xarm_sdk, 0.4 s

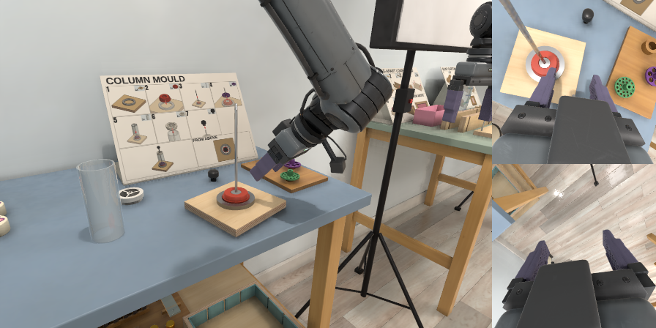R 239 -196 189, 0 0 -100, 0 -100 0, 94. L 232 303 89, 51 43 -74, 64 -76 0, 60. Base. Camera -340 463 320, 92 -18 -35, -19 -98 1
right.set_servo_cartesian([238.6, -195.6, 189.5, 180.0, 0.0, 0.0])
right.set_gripper_position(850)
left.set_servo_cartesian([232.4, 303.0, 88.6, -180.0, -42.0, 40.1])
left.set_gripper_position(540)
base.move(0.0, 0.0, 0.0)

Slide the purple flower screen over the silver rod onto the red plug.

right.set_servo_cartesian([238.5, -195.7, 189.5, 180.0, 0.0, 0.0])
left.set_servo_cartesian([309.3, 244.3, 84.5, -180.2, -41.7, 24.5])
base.move(-0.2, -0.1, 0.0)
